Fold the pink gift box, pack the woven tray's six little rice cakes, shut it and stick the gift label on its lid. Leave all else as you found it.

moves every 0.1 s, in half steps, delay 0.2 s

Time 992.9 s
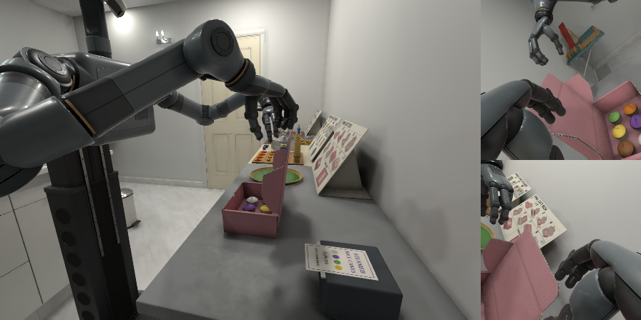C515 R514515384522595522583470546050t517513624i527580624m506581624r484581621e414516324 L528531456510592461504539592068t516496624i527411625m506411625r487460567e454515542

R523486523509538505500
R525492524508538503500
R527498527508536503500
R528506527508536501500
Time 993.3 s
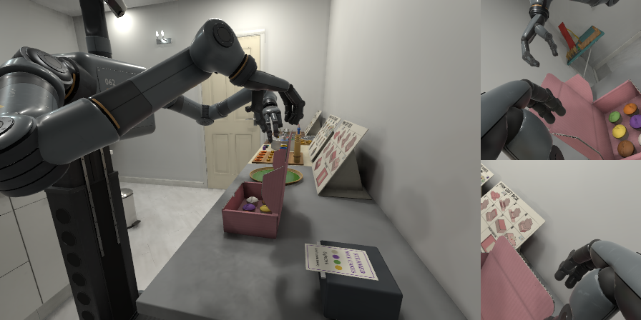C515 R519512389523595521594472520050t517513624i527580624m506580624r484580621e421517328 L528531456510592461504539592068t516496624i527411625m506411625r487460567e454515542

R528510527509536499500
R525510526509532499500
R522508521506524500500
R513504511503514499500
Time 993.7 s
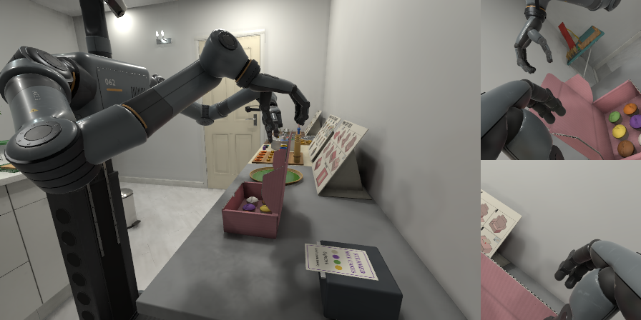C515 R526512395528594520596473492050t517513624i527580624m506580624r484580621e429519335 L528531456510592461504539592068t516496624i527411625m506411625r487460567e454515542

hold
L498500499
R498500499
R499502502t500503500i500497500m500497500r500497500
